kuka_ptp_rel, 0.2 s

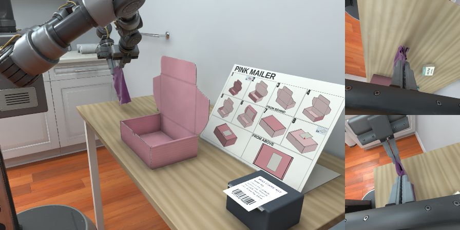R joints 129 29 -122 118 -14 17 -73, 472 -7 226, 4 73 -68, 100 -6 0, 2. L joints 120 30 -101 118 -58 21 103, 463 88 180, 4 -37 -93, 99 11 0, 3. Torso joints 605. Base. Camera 69 -1195 425, 46 82 -34, 87 -49 0

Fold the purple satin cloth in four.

R: PTP_REL {A1 -3.43, A2 1.66, A3 0.28, A4 -0.49, A5 3.01, A6 -0.30, A7 -3.22}
R: GRIP(0.0)
L: PTP_REL {A1 2.20, A2 -3.49, A3 -1.58, A4 -3.94, A5 -3.91, A6 4.04, A7 -3.57}
L: GRIP(0.0)
